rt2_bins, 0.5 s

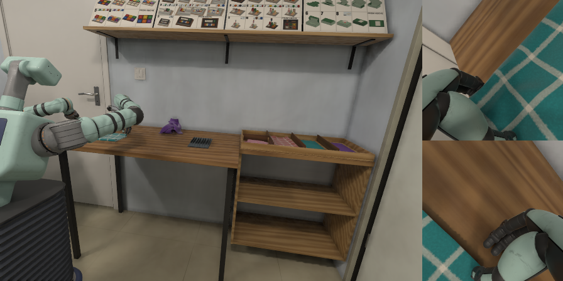R 699 -135 827, -31 -1 -95, 95 1 -31, 26, tips 13 20 104, 18 58 105, 3 58 105. L 631 118 814, -3 0 -100, -100 2 3, 44, tips 13 -14 104, 18 -70 105, 3 -71 105. Base. Camera -497 -849 1158, 95 13 -27, 15 -99 6

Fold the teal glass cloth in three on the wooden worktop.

0 129 128 131 128 128 128 173 128 128 128 128 128 128 128 128 128 137 128 132 128 128 128 127 128 134 129 128 127 128 128 129 129 128 128 128
